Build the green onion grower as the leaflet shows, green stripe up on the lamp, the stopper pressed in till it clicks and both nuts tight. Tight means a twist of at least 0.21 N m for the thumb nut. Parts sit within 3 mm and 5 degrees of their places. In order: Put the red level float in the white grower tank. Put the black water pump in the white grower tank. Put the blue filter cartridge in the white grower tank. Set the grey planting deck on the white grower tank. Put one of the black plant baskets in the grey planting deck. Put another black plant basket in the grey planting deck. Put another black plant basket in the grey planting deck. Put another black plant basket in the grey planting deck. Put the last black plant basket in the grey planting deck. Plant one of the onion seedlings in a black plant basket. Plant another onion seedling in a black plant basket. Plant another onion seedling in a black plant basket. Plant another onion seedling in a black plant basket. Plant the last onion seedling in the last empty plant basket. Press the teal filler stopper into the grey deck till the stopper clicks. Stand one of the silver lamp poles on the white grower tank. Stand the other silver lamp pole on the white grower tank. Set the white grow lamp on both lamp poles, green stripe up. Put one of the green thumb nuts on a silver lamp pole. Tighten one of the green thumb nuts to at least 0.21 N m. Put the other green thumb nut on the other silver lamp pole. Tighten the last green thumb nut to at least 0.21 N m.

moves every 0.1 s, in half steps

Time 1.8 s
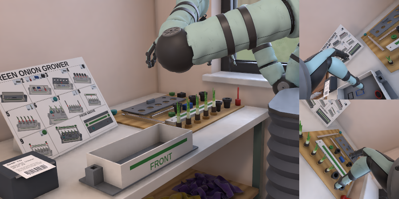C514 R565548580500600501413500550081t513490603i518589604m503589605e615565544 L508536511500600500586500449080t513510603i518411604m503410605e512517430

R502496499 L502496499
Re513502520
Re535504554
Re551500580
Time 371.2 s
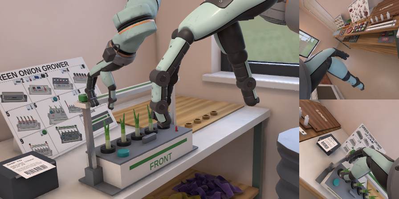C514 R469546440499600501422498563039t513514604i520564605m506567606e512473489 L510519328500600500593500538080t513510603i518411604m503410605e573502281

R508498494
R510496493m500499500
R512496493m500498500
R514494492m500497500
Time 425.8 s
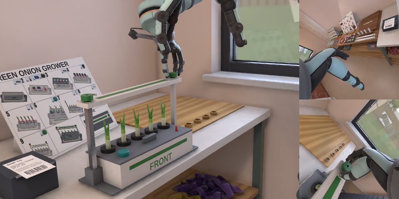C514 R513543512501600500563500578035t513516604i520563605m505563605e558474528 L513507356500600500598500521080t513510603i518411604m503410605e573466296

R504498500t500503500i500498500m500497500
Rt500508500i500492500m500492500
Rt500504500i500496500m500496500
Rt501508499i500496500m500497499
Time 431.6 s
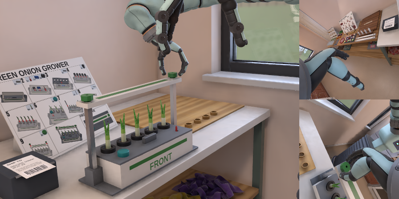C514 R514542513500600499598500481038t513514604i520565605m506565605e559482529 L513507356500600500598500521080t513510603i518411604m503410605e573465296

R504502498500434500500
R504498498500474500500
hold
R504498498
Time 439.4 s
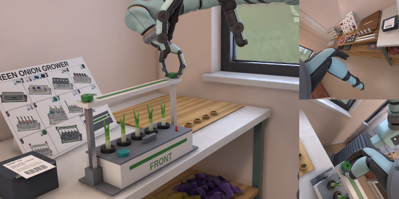C514 R514543512500600500591500459021t512523604i520557605m505556605e560484530 L513506356500600500598500521080t513510603i518411604m503410605e573465296

R502498499500562500500
R503498501500562500500
R504498500500562500500
R504498498498562501500
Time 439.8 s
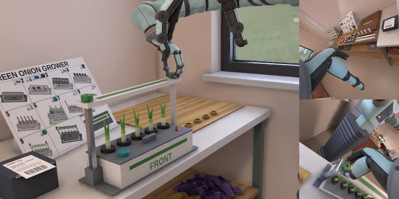C514 R514543512500600500562500422021t511523604i520556605m505556605e567486534 L513507356500600500598500521080t513510603i518411604m503410605e573465296

R504498498499562503500t506527489
R504498498501564502500
R504496498500562500500
R504498498500562500500
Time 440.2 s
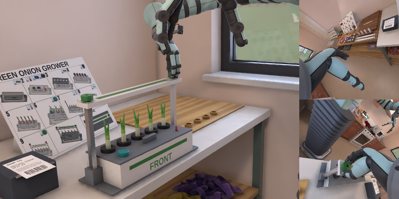C514 R514543512500600500519500402021t510523604i520556605m505556605e576482538 L513506356500600500598500521080t513510603i518411604m503410605e573465296

R501498497501560502500
R501498497499546503500
R503498497498530501500t509527489
R501496497500498500500
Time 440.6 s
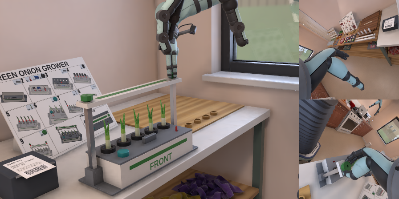C514 R514543512500600500484500401020t508523604i521555605m506556605e582475539 L513506356500600500598500521080t513510603i518411604m503410605e573465296

Rt512528489
hold
hold
hold
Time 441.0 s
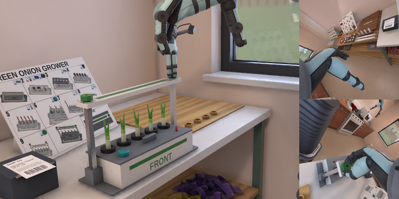C514 R514543512500600500490500401021t510523604i521556605m506556605e581476539 L513507356500600500598500521080t513510603i518411604m503410605e573465296

R504498498501516502500
R504500498501530502500
R504500498500522500500t511528488
R504500498500508500500
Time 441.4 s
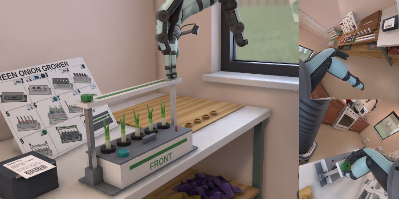C514 R514543512499600500476500403020t509523604i521555605m506556605e583471538 L513506356500600500598500521080t513510603i518411604m503410605e573465296

R502500499
Rt513528488i497487495
hold
R504496498500500500500
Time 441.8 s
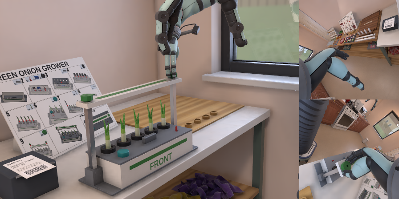C514 R514543512499600500476500403021t510523604i520556605m506556605e583471538 L513507356500600500598500521080t513510603i518411604m503410605e573465296

hold
hold
hold
Rt507524491i498488497m499489496
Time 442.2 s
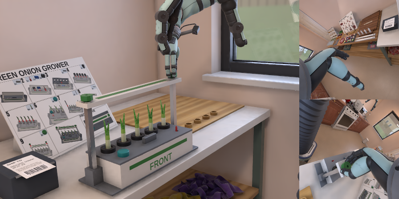C514 R514543512499600500477500403020t517524604i520555605m505556605e583471538 L513506356500600500598500521080t513510603i518411604m503410605e573465296

Rt500510498i499495499m500495499
Rt496499500i500501500m501500500
Rt496498500i500502500m501501500
Rt497498500i500503500m500502500
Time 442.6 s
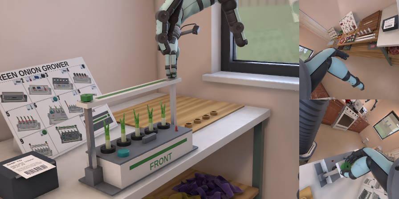C514 R514543512499600500476500403024t515521604i520557605m506558605e583471538 L513506356500600500598500521080t513510603i518411604m503410605e573465296

Rt498498500i500503500m500502500
Rt498495500i500505500m500505500
Rt499492500i500506500m500507500
Rt499494500m500505500
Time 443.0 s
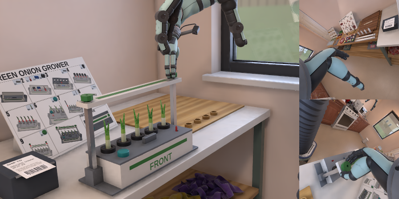C514 R514543512499600500476500403036t513515604i520563605m506563605e583471538 L513507356500600500598500521080t513510603i518411604m503410605e573465296

Rt500497500
hold
R504482498
R505464498
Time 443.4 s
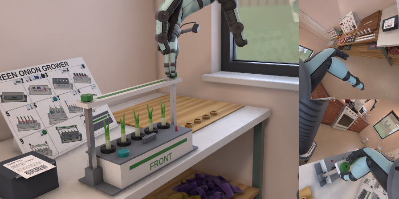C514 R514541512499600500476500403039t513513604i520564605m506565605e583469538 L513506356500600500598500521080t513510603i518411604m503410605e573465296

R512446488e478392455
R522432480t500501500
R534430468
R549440457
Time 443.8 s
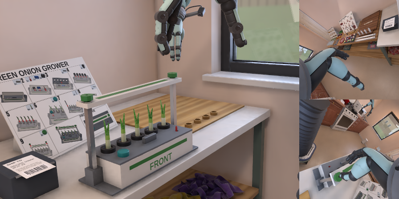C514 R519528506499600500476500403038t513514604i520565605m506565605e580445526 L513507356500600500598500521080t513510603i518411604m503410605e573465296

R553456457
R548468461499500498500
R537478470499500498500
R524486481
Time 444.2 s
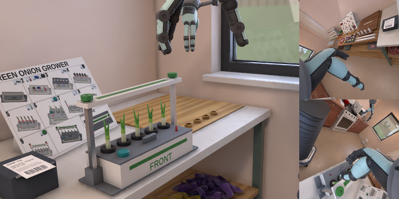C514 R528522499499600500475500403038t513514604i520565605m506565605e587433519 L513506356500600500598500521080t513510603i518411604m503410605e573465296

R512492488
hold
hold
hold
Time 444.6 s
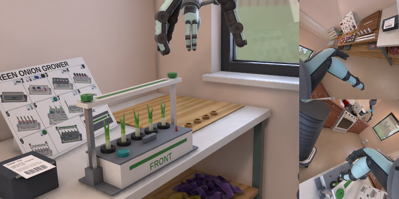C514 R528521498499600500475500403038t513514604i520565605m506565605e587432518 L513507356500600500598500521080t513510603i518411604m503410605e573465296

hold
hold
hold
hold
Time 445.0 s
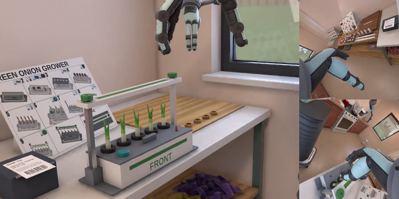C514 R529521498499600500476500403038t513514604i520565605m506565605e587432518 L513506356500600500598500521080t513510603i518411604m503410605e573465296

hold
hold
hold
hold
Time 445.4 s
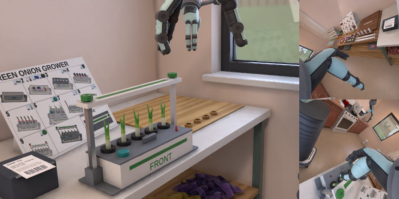C514 R529521498500600500476500403038t513514604i520565605m506565605e587432518 L513507356500600500598500521080t513510603i518411604m503410605e573465296

done
